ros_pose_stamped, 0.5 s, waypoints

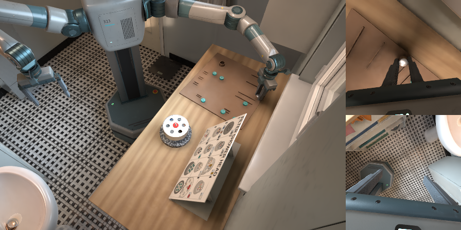R 447 -403 251, 0 0 -100, 0 -100 0, 128. L 649 641 38, 0 -1 -100, 98 -17 0, 27. Base. Camera 1245 -96 1088, -52 18 -84, 35 94 -1
right_pose: {position: {x: 0.4467, y: -0.4029, z: 0.2509}, orientation: {x: -1.000, y: 0.000, z: 0.001, w: 0.000}}
right_gripper: {position: 0.1280}
left_pose: {position: {x: 0.6494, y: 0.6408, z: 0.0377}, orientation: {x: 0.766, y: 0.643, z: -0.002, w: 0.002}}
left_gripper: {position: 0.0272}
base: {forward: 0.0000, left: 0.0000, turn_left: 0.000}

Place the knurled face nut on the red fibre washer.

right_pose: {position: {x: 0.4465, y: -0.4031, z: 0.2509}, orientation: {x: -1.000, y: 0.000, z: 0.001, w: 0.001}}
left_pose: {position: {x: 0.6515, y: 0.6138, z: 0.0787}, orientation: {x: 0.766, y: 0.643, z: -0.002, w: 0.002}}
left_gripper: {position: 0.0136}
